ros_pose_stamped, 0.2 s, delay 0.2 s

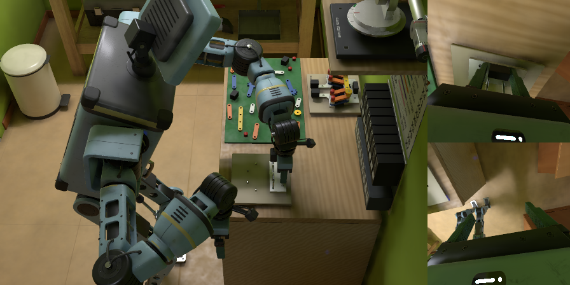R 329 -383 221, 0 0 -100, 0 -100 0, 110. L 510 -34 41, 0 0 -100, 1 -100 0, 48. Base. Camera 417 -1182 1563, -7 64 -76, 100 5 -5
right_pose: {position: {x: 0.3287, y: -0.3832, z: 0.2210}, orientation: {x: -1.000, y: 0.000, z: 0.000, w: 0.000}}
right_gripper: {position: 0.1100}
left_pose: {position: {x: 0.5100, y: -0.0337, z: 0.0406}, orientation: {x: 1.000, y: 0.004, z: 0.000, w: 0.002}}
left_gripper: {position: 0.0481}
base: {forward: 0.0000, left: 0.0000, turn_left: 0.000}

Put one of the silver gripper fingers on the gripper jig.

right_pose: {position: {x: 0.3289, y: -0.3832, z: 0.2211}, orientation: {x: -1.000, y: 0.000, z: 0.000, w: 0.000}}
left_pose: {position: {x: 0.5098, y: -0.0347, z: 0.0540}, orientation: {x: 1.000, y: 0.004, z: -0.001, w: 0.001}}
left_gripper: {position: 0.0547}
base: {forward: -0.0001, left: 0.0001, turn_left: 0.000}
